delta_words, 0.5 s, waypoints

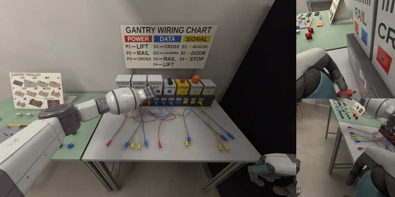R 409 461 101, -13 96 -23, -87 0 50, 12, tips 24 36 133, 26 81 136, 8 54 93. L -120 565 649, -2 90 43, 100 0 7, 0, tips 23 -43 134, 27 -69 136, 9 -56 77. Base. Head 0 37. Camera 606, 0 60 80, 100 0 0

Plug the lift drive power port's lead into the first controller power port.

R right 0 close 1t500499500i500499500m500500500 L up 3 away 17 tipaway 1 ccw 3 tipleft 1t502490496i501509495m500500501 B500500500 E499500
